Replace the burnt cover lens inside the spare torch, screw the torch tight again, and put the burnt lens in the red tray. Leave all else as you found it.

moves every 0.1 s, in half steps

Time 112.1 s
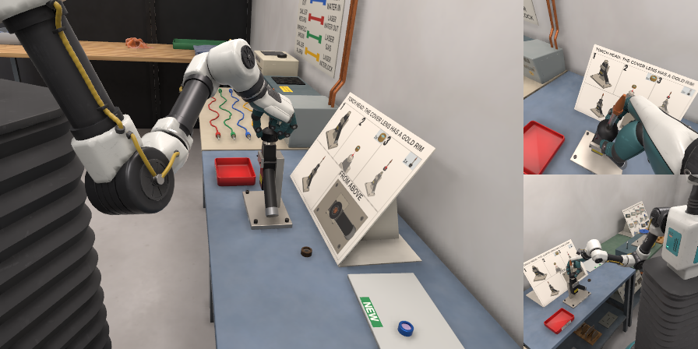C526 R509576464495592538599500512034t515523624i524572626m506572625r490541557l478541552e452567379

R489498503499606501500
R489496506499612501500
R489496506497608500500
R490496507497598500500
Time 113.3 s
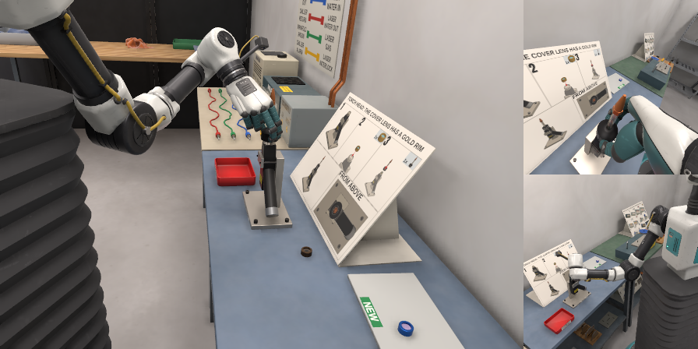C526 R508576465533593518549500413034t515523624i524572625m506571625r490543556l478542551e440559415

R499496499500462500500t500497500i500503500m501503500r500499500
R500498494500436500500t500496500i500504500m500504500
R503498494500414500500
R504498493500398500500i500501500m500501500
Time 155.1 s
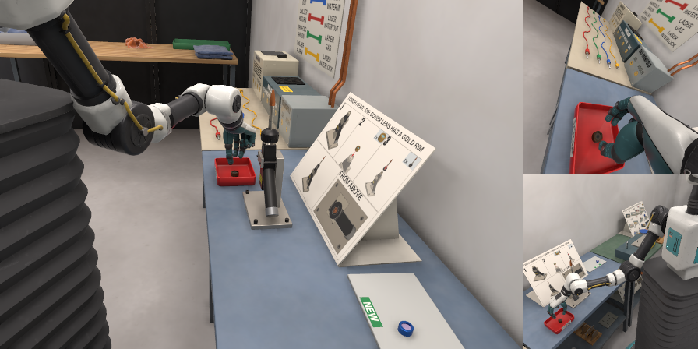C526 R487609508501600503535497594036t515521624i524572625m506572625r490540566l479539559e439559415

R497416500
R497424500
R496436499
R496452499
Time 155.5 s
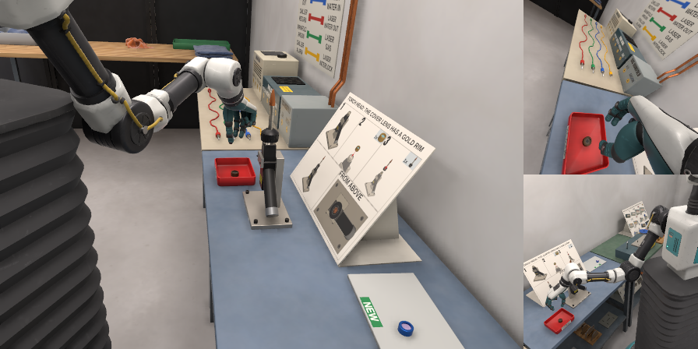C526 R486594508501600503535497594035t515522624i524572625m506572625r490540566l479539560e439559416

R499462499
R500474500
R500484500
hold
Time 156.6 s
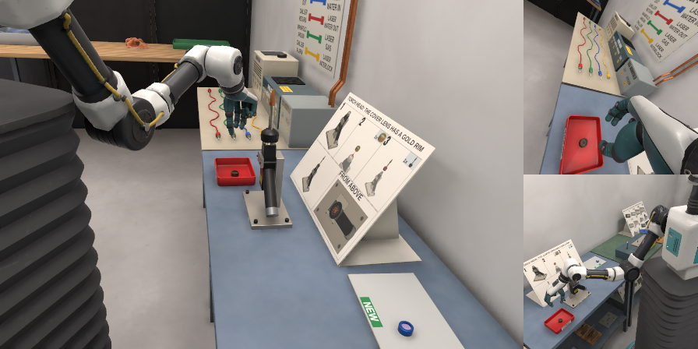C526 R487589508501600503534497594035t515522624i524572625m506572625r490540566l479539560e439558417

done
